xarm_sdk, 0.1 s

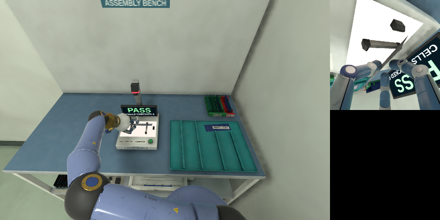R 547 324 87, 52 -39 -76, 82 -1 57, 17, tips 0 -16 146, 15 9 147, -15 9 146. Base. Head 0 46. Camera 21 151 738, 70 0 -72, 0 -100 0
arm.set_servo_cartesian([547.2, 323.5, 86.7, 142.8, 18.4, 75.7])
arm.set_gripper_position(104)
arm.move_thumb(0.0, -15.5, 146.5)
arm.move_index(15.1, 8.7, 146.6)
arm.move_middle(-14.9, 8.6, 146.4)
base.move(0.0, 0.0, 0.0)
head.move(0.0, 45.7)

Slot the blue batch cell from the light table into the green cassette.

arm.set_servo_cartesian([547.4, 323.7, 89.1, 142.7, 18.4, 75.7])
arm.set_gripper_position(54)
arm.move_thumb(0.0, -10.5, 146.5)
arm.move_index(11.1, 6.7, 146.6)
arm.move_middle(-10.9, 6.6, 146.4)
base.move(0.0, 0.2, 0.0)
